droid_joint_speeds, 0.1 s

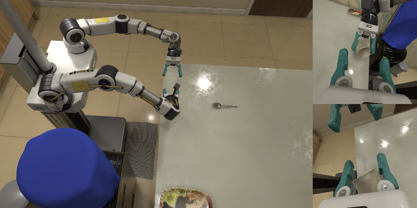R joints -7 67 -23 59 -99 -87 -125, 598 -60 79, -1 86 -51, 100 0 0, 54. L joints 34 101 100 61 143 -68 -78, 600 17 131, -1 -94 -34, -100 1 0, 72. Torso joints 861. Camera 566 -697 1087, -3 48 -87, 100 7 0

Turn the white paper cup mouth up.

[-0.17, -0.20, -0.25, 0.01, -0.31, 0.06, 0.01, 0.00, 0.00, 0.00, 0.00, 0.00, 0.00, 0.00, 0.00, 0.00, 0.000]
